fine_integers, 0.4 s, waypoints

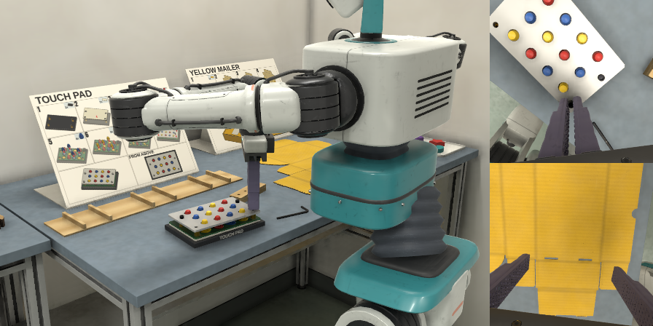R 331 -347 950, 0 0 -100, -97 23 0, 126. L 291 87 877, 0 0 -100, 68 -74 0, 8. Base. Camera -446 1027 1354, 60 -74 -30, -78 -63 0
33129,-34704,94954,19463,-24653,-30,12560,29118,8679,87722,29268,11385,-33,792,0,0,0

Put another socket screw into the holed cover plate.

33141,-34697,94953,19538,-24593,-97,12560,29213,8693,87683,30585,7137,-47,2292,-4,1,3
